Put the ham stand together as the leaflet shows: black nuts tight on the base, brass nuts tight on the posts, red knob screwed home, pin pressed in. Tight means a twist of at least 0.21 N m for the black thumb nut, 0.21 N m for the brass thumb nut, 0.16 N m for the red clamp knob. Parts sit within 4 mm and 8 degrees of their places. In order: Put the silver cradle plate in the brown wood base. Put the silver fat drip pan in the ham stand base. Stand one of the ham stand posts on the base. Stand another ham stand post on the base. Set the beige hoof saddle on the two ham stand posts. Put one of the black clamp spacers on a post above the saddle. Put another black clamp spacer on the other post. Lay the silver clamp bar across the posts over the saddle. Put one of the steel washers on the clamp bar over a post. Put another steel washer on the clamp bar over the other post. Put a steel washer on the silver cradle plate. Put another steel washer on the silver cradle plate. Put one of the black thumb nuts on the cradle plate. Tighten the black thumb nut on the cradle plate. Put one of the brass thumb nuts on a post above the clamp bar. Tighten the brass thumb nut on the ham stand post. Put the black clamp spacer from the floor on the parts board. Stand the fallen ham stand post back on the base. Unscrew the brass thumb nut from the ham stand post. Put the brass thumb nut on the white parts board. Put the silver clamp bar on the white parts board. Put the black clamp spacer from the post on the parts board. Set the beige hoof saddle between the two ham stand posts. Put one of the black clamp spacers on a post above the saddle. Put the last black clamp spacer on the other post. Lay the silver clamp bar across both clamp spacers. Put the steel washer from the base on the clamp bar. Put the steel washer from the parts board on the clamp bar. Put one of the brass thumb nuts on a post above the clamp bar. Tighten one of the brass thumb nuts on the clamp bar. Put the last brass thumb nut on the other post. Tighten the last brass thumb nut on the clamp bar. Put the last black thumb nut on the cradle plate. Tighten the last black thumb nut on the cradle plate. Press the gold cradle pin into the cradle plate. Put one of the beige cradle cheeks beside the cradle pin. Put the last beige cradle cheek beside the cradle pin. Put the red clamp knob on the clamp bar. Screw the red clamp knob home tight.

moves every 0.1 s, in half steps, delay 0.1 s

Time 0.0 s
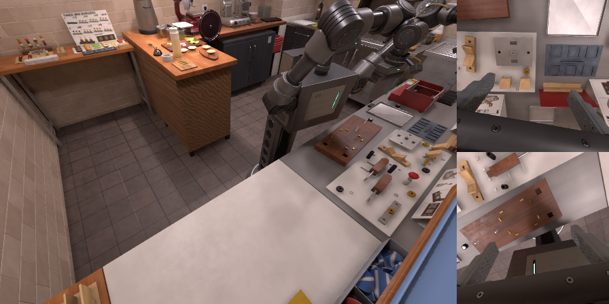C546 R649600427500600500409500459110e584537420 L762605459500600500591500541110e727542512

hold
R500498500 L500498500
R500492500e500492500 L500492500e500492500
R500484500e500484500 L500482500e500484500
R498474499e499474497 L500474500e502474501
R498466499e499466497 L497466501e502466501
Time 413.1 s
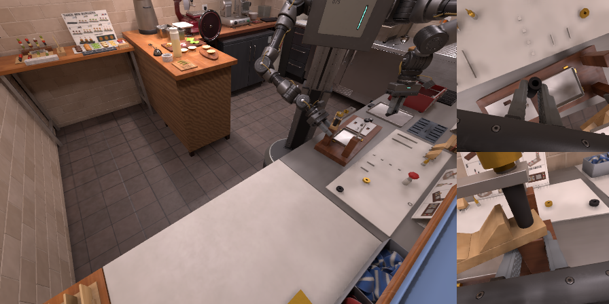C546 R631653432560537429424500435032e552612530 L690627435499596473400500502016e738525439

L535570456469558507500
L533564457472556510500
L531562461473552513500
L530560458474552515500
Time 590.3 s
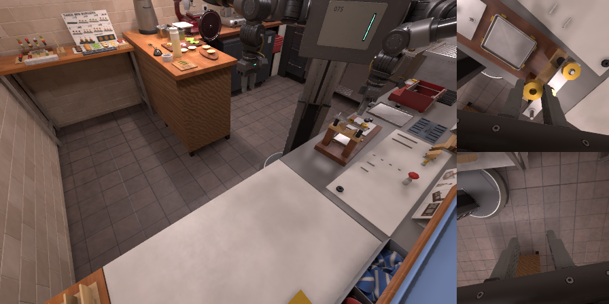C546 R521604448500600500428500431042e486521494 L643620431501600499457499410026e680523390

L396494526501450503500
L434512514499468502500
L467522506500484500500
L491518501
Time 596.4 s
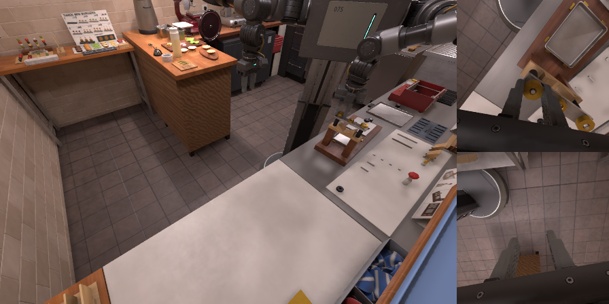C546 R521604448500600500428500431042e486521494 L628628435501600501589500455026e663527394

hold
L502500501500500500515
L502500501500500500510
hold
L500500500
L500500500500494500500
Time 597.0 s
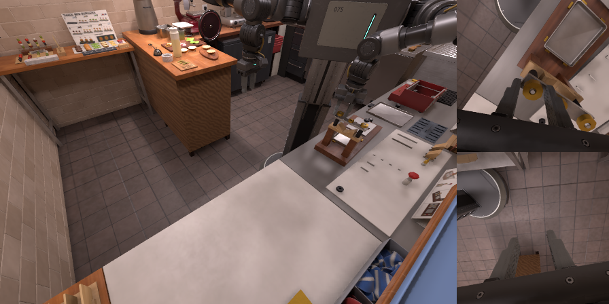C546 R521604448500600500428500431042e486521494 L629628435501600501589500454036e663527394

L500500500500454500500
L500500500500410500500e503498499
L502500501499382502500
L502500501497376501500
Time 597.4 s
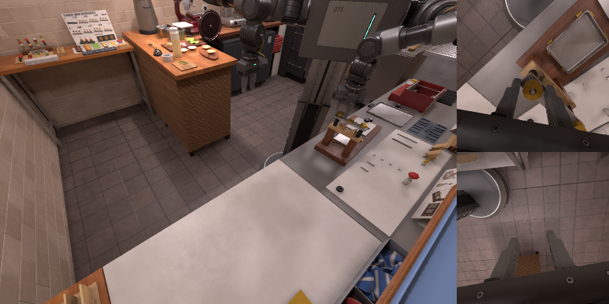C546 R521604448500600500428500431042e486521494 L629628435500600502598500481036e663528394

L501500503500376500500
L500500500500376500500e500500500
L500500500500374500500
L500500500500374500500
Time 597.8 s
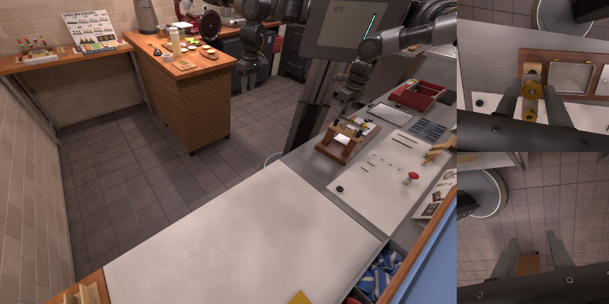C546 R521604448500600500428500431042e486521494 L629628435499600501580500560036e663528394

L499498502500374500500
L500500500500374500500e495498502
L500500500500374500500
L500500500500374500500
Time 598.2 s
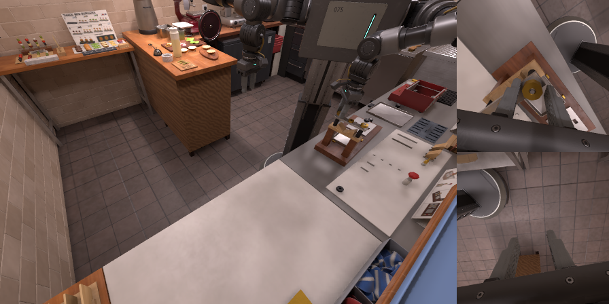C546 R521604448500600500428500431042e486521494 L629628435499600500508500600036e663528394

L499500502500376500500
L500500500500376500500e495496502
L500500500500376500500
L500498500500374500500
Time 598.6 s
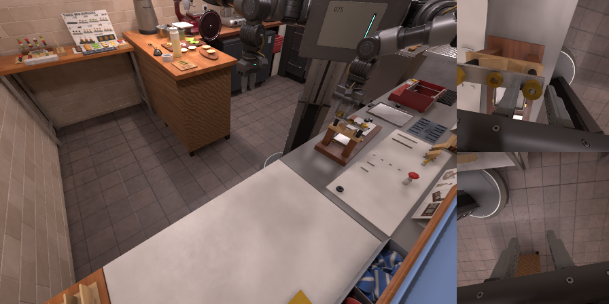C546 R521604448500600500428500431042e486521494 L629628435499600499431500573036e662528394

L500500500500374500500
L500500500500374500500
L502500501502376501500e502498501
L502500501502376501500
